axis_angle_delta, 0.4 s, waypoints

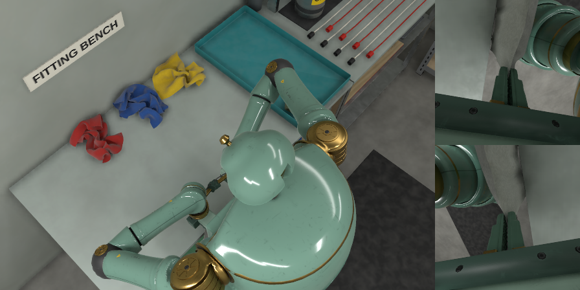R 244 -79 887, -17 9 -98, 99 0 -17, 4. L 245 73 890, -17 -8 -98, -99 0 17, 3. Base. Camera -127 427 2330, 34 -36 -87, -73 -69 1

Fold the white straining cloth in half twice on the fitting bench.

right position: 0.0 0.0 0.0; rotation: 0.28 -0.74 -0.60 0.1; gripper: 0.5
left position: 0.0 0.0 0.1; rotation: -0.44 -0.87 -0.21 0.2; gripper: 0.6
base: 0.0 0.0 0.0
